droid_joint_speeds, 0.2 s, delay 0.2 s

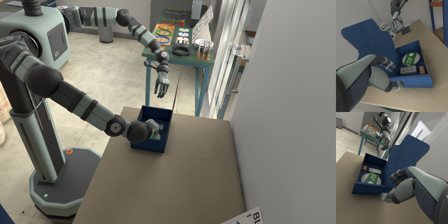R joints 105 45 30 64 -16 -55 -69, 561 -279 991, -18 33 -93, 57 80 18, 40, tips 13 13 105, 17 66 106, 3 66 106, -10 66 102. L joints 95 23 50 65 1 -39 -70, 581 42 969, -22 -31 -92, -48 86 -18, 40, tips 12 -13 104, 20 -66 105, 5 -65 106, -9 -34 56. Torso joints 818. Base. Camera 633 -925 1628, 1 78 -62, 99 6 9

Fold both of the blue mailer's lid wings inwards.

[-0.18, 0.18, 0.33, -0.11, 0.10, 0.08, 0.47, 0.50, 0.000, 0.000, 0.000, 0.000, 0.000, 0.000, 0.000, 0.000, 0.000, 0.000, 0.000, 0.000, -0.08, 0.31, 0.20, 0.18, 0.03, 0.16, 0.45, 0.50, 0.000, 0.000, 0.000, 0.000, 0.000, 0.000, 0.000, 0.000, 0.000, 0.000, 0.000, 0.000, 0.000, 0.000, 0.000, 0.00]
